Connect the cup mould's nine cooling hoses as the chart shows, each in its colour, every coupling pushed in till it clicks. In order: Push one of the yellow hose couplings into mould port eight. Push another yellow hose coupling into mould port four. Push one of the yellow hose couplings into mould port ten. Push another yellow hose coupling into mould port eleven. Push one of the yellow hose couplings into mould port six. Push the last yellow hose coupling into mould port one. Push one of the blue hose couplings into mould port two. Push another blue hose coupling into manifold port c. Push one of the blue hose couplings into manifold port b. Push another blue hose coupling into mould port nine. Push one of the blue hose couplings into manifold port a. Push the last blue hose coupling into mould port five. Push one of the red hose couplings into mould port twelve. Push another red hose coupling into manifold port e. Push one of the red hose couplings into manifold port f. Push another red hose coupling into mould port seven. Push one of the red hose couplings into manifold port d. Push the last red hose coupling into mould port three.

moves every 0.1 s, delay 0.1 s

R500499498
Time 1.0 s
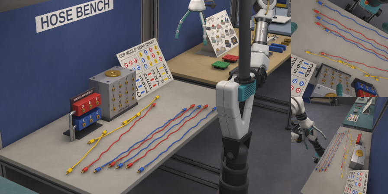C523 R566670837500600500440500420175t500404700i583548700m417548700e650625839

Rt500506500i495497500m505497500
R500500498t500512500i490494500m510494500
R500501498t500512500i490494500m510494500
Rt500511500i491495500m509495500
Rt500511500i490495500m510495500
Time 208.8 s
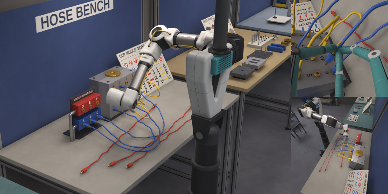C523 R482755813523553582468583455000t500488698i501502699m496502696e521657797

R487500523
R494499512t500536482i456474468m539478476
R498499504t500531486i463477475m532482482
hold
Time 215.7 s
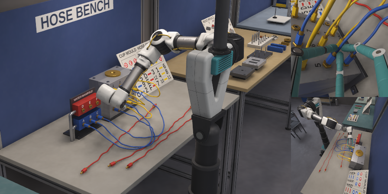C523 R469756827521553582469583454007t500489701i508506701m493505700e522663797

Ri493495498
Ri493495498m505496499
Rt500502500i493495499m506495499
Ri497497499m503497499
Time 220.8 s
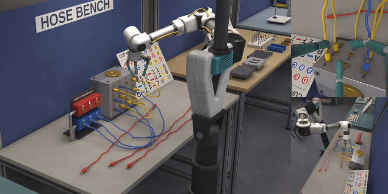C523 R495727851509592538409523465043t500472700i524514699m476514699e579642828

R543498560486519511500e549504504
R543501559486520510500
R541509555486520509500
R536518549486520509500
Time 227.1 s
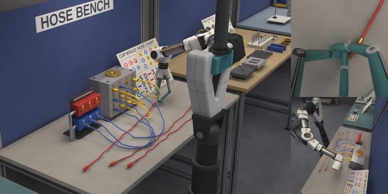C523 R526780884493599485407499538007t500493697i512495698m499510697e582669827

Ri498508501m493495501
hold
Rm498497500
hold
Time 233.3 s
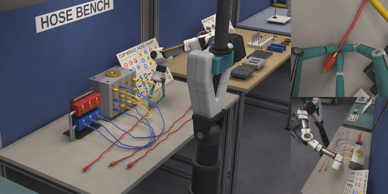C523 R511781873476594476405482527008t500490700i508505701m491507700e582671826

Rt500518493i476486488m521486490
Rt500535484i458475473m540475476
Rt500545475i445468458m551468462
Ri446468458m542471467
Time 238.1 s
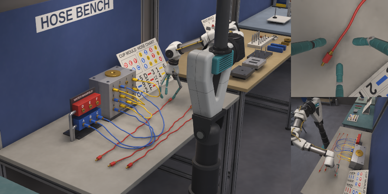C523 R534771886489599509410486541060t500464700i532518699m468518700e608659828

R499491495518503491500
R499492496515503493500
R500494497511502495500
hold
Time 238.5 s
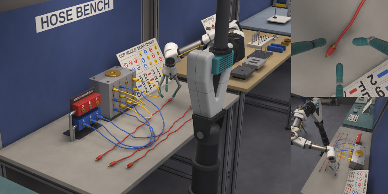C523 R534769886497597524410487541060t500464700i532518699m468518700e609658827

hold
hold
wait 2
R501504503t500505500i496498500m504497500
R502511508t500511500i491495500m509495500
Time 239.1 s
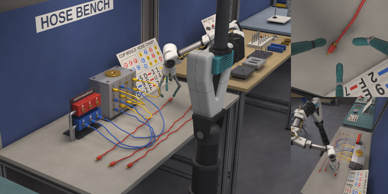C523 R534768886499596528410487541060t500464700i531518699m468518700e609658827

R503520513t500512500i490494500m510494500
R503527516501499500500t500505499i494497499m507496499
R503528513t500519494i476487492m524486492
R503525508t500502500i498499500m502499500
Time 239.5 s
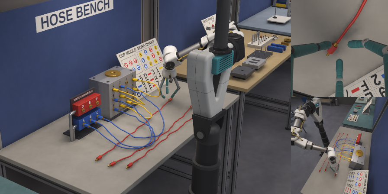C523 R535773890499596528410487541037t500476699i522512699m478512699e607660828

R502519503t500513497i484491495m516491495
R501514500t500492503i510506504m490506504
hold
Rt500490503m487506504
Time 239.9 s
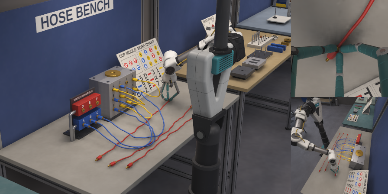C523 R536781892499596529409487540018t500483698i512507697m488508698e603664828

R500500498500500500500t500497501i504502501m496502501
R500501498t500497501
Ri504501501
Rt500496501i504502501
Rt500500501i500500501m503498500
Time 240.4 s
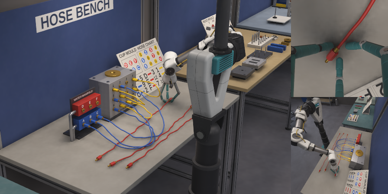C523 R535781892499596529409487540030t500479699i517510699m481511700e603664828

Rt500503501i498498501m505497500
R500502498t500504501
R500503498t500505500i497497500m505497500
Rt500505500i496497500m505497500
Rt500505500m505497500
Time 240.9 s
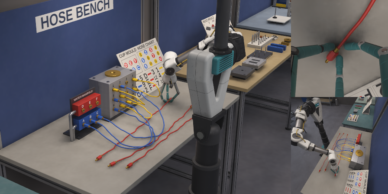C523 R536781892499596528409487540019t500484699i514509699m487508700e603664828

Rt500499500i497498500m500500499
Rt500499500i496498500m500499499
Ri496498500
Rt500499501i497498501m500499500
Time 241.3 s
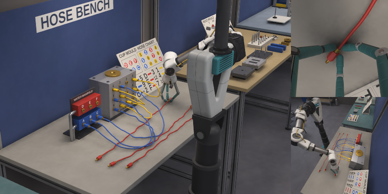C523 R536781892499596529409487540015t500485699i510506699m487508700e603664828

Ri496497500
Ri496497500
Ri495496500
Rt500507498i490494496m510494497
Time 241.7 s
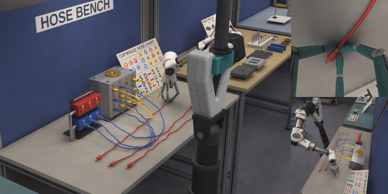C523 R536781892499596529409487540013t500485699i507504700m487508700e603664828

R501500498t500524490i470482483m531482485
R500489498t500540480i454472466m547472469e501493501
R500475497499498500500t500543478i451470461m547472466
R501465491497493502500t500539480i454472465m542475471
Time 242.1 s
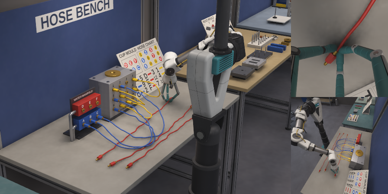C523 R536781892499596528409487540000t500489697i502502698m496503696e603663828

R504464483493486503500t500532485i462477474m533480480
R506472477491481505500t500529487i464479477m530481483
R506481475490478506500t500532486i462477475m533480481
R505489473490477506500t500531486i463478475m532480481
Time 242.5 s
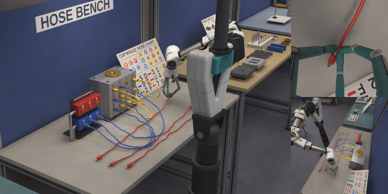C523 R536771888493597522405487529000t500488698i502502698m496504696e612658827

R505492473491476507500i462477474m533480480
R505494473492476508500t500530487i464478476m531481482
R505494473492476509500
R506494473492476510500
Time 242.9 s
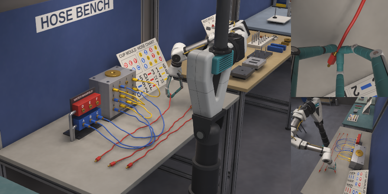C523 R537770880483598511402482509000t500488698i502502698m496504696e618657826

R506495473493476511500
R506495473494476511500
R505496473494477512500
R505495473495477513500
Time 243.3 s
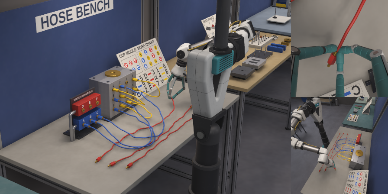C523 R538769872472596498405472486000t500488698i502502698m496504696e625656823

R505496474495478514500t500532485i462477474m533479480
R506495474496478515500t500530487i464478477m531481482
R506496473496479516500t500532485i462477474m533480480
R506496473496479517500t500530487i464478477m531481482
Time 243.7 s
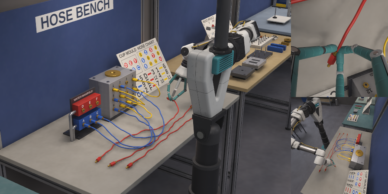C523 R539767862459590484417456465000t500488698i502502698m496504696e630656821

R505497473496480518500t500532485i462477474m533480480
R501497476497481519500t500530487i464478477m531481482
R494498480497482520500t500534484i460476472m535478478
R478499493499484519500t500530487i464478477m531481482e473512510
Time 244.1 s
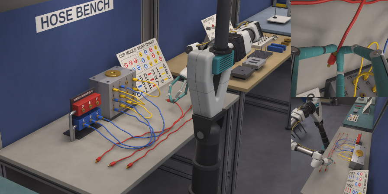C523 R539766854448581471435441452000t500488698i502502698m496504696e632657820

R460501505500486517500e453519516
R444503516502488513500e438522518
R435504521503491509500e429525517
R433504519503494505500
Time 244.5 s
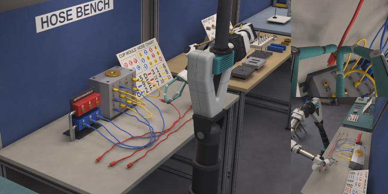C523 R527767855440571463454431444000t500488698i502502698m496504696e617663825

R436504515502496503500e436526506
R445503509e447524502
R457502504e460520499
R473501500e474511498
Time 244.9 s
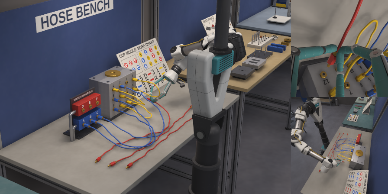C523 R510768860440569461459431440000t500488698i502502698m496504696e603668827

R486499499501501500500
hold
hold
R500498498
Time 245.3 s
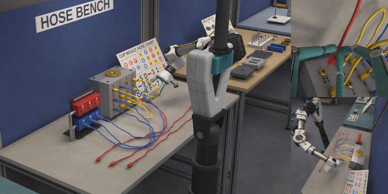C523 R503769861439570462459431440000t500488698i502502698m496504696e598670827

hold
R499498499
R493497501497501495500
R486497504494501491500
R482496506494501491500
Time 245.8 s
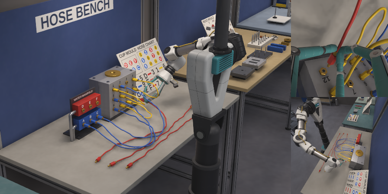C523 R503769861440570461458431441000t500488698i502502698m496504696e594670827

R482497507
R486497506
R488497505
R489497505
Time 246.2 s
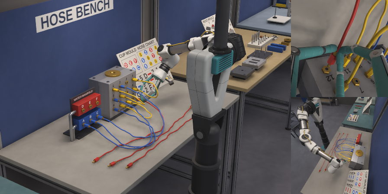C523 R498768864445572458453432445000t500488698i502502698m496504696e583672826

R488497506
R487497506
R486495506501500500500
R481491507502499501500t500534484i460476472m535478478e454515485
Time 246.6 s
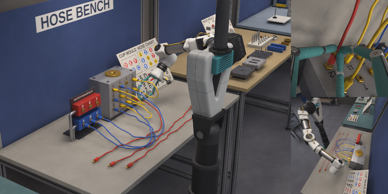C523 R495769866445572458452432445000t500488698i502502698m496504696e577674825

R482490507t500538481i455473467m540475474e456518482
R485493505501501501500t500542478i451471461m543473469e460520483
R487497501e470519485
R490499497i442471458m534474472e483517489
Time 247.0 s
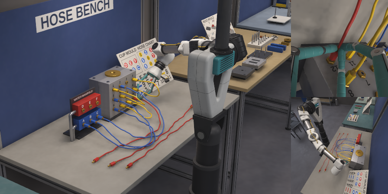C523 R493768869447573458453433443006t500489697i511501701m506503693e564680820

R490497496500502502500m532474474e492512493
Rt500538481m529479478e496508496
Rt500537481
hold
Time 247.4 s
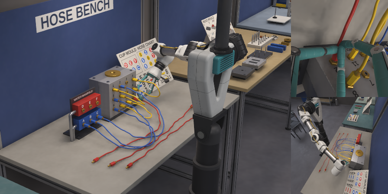C523 R493769869447573457451432445007t500493695i513497700m509499690e563683818

hold
hold
hold
R500498495500500500500
hold
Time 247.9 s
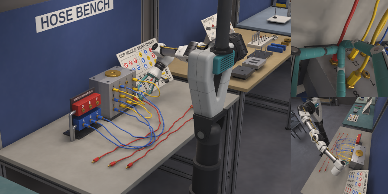C523 R493769869446573458451432446007t500493695i513497700m509499690e563684818

hold
hold
Rt500535482
R502497495500500500500
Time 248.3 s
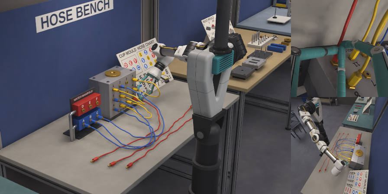C523 R493769869447573457450432447005t500495695i512498701m509500690e562683818

hold
hold
hold
hold
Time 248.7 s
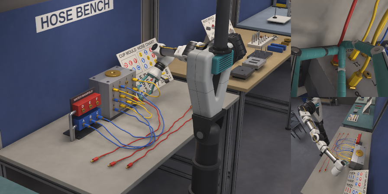C523 R493769870447573457449432447005t500495694i512499701m509500690e562683818

R502497494500500500500
hold
hold
hold
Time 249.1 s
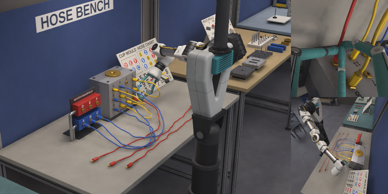C523 R493769870447573457448432448004t500495694i512499701m509500690e562683818

Rt500532484i443473460m528479479
Rt500520492i458482476m514487491
Rt500500501i486498493m491500504
Rt500488505i503508499m477508509
Rt500486505i504509499m477508509
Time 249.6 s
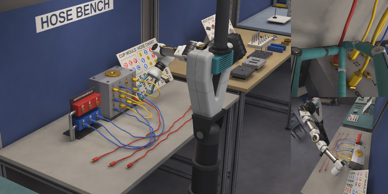C523 R493769869447573457449432448005t500493696i513504701m505502692e562683818

Rt500487504i503507499m477508509
Rt500497501i503504499m478508507
Rm476508507
R498497494t500502499m477508506
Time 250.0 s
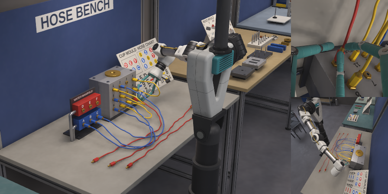C523 R495769870447573457449432448017t500481700i515511699m495505696e562683818

Rm476509507
Rm475510507
Ri500500501m478510506
Ri500499501
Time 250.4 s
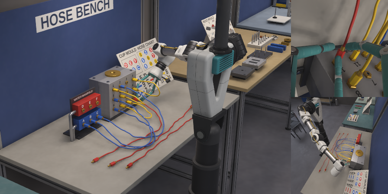C523 R495769870447573457449432447024t500483699i516511699m483507699e562683818

Ri499498500
Ri499498500m486509504
hold
Rm487509504
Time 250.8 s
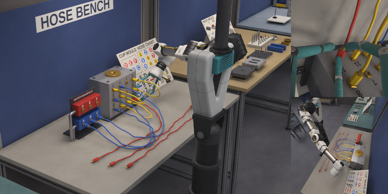C523 R495769871446573458449432447024t500483699i515509699m483508700e562683818

Rm487509504
Rm487509504e509507499
R496497490m488509504e519513501
Re526521503
R497496490e527523504
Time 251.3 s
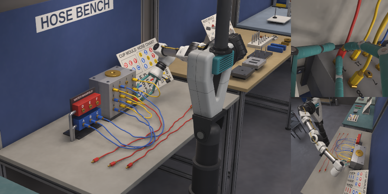C523 R495769871446573458449432447023t500483699i515509699m483508700e568686819

Rm488509503e523524504
Rm489510503e520524504
Rm490510503e516524504
Rm491511503e513523504
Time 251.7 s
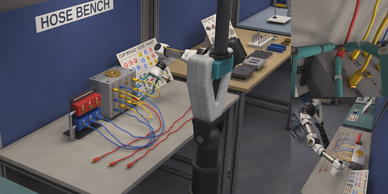C523 R495769870447573458448432448024t500483699i515509699m481507700e577694820

R496498492m493511503e509522504
Re506520504
R496499493m495511503e504518503
Re500515502
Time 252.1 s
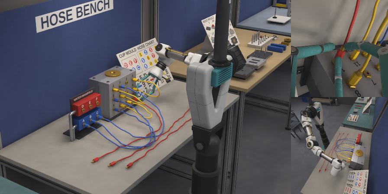C523 R495769870447573458448432448024t500483699i515509699m481508700e582700821

R496499493500499500500m496512503
Rm497512503
Rm498512502
hold
